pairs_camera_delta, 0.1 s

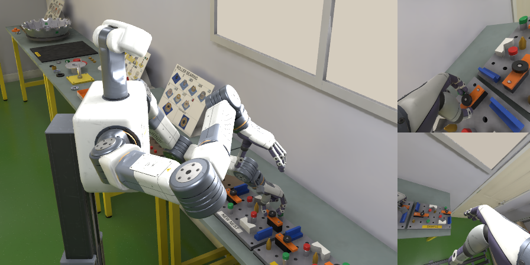R 168 88 1330, 1 90 45, 100 -1 0, 96, tips 15 -12 123, 21 106 124, 4 106 125, -13 107 122, -28 104 102. L 277 298 1786, 2 89 45, -97 13 -20, 37, tips 15 -20 125, 24 -73 125, 6 -73 125, -10 -41 65, -22 -39 59. Base. Camera 1126, -1 -90 -44

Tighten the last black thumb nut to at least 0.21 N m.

R: position x=+0 y=+0 z=+0 thumb thumb_x=+0 thumb_y=+0 thumb_z=+0 | L: position x=+1 y=-1 z=+1 thumb thumb_x=+0 thumb_y=+0 thumb_z=+0 index index_x=+0 index_y=+0 index_z=+0 middle middle_x=+0 middle_y=-1 middle_z=+0 ring ring_x=+0 ring_y=+1 ring_z=+1 little little_x=+0 little_y=+0 little_z=+0 | base forward=+0 left=+0 turn_left=+0.0
